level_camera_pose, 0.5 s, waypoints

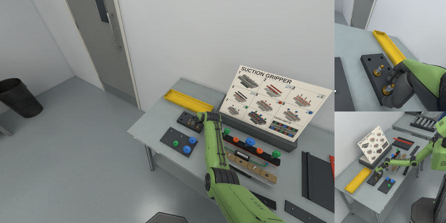R 194 696 508, 1 100 0, 1 0 100, 42, tips 15 19 124, 24 75 125, 6 76 125, -10 40 66. Base. Camera 1597, 0 74 67, 100 0 0
R548674377501600500501500600042t500500500i500500500m500500500r500500500 B500500500

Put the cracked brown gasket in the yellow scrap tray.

R550660373501600500501500600042t499500500
